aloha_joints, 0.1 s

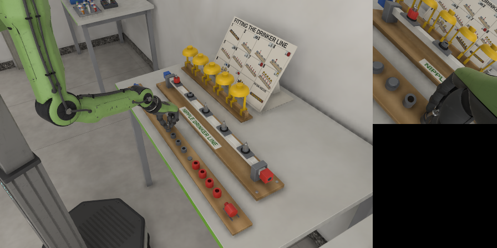R joints -13 8 86 -37 12, 393 -221 40, 0 0 -100, 99 -14 0, 5, tips 15 37 124, 24 56 125, 7 57 126, -10 40 64. Torso joints 937. Base. Camera -214 -915 786, 55 54 -63, 66 -75 -7
[-0.222, 0.131, 1.503, -0.647, 0.216, 0.05, 0.015, 0.037, 0.124, 0.024, 0.056, 0.125, 0.007, 0.057, 0.126, -0.010, 0.040, 0.064, 0.937, 0.000, 0.000, 0.000]

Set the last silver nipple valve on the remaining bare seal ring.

[-0.227, 0.131, 1.518, -0.658, 0.216, 0.00, 0.016, 0.046, 0.122, 0.023, 0.052, 0.124, 0.006, 0.049, 0.124, -0.010, 0.040, 0.061, 0.937, 0.000, 0.000, 0.000]
